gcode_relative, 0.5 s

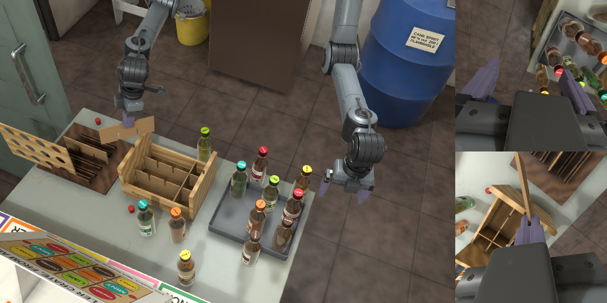R 399 -328 1110, 14 -18 -97, -82 -57 -2, 3. L 552 327 1164, 0 0 -100, 0 -100 0, 94. Base. Camera 1204 70 2134, -60 -6 -80, -18 98 6

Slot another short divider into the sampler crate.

T1 G91 G1 X23.3 Y88.5 Z2.1 A-1.4 B-0.9 C19.9 S0.0
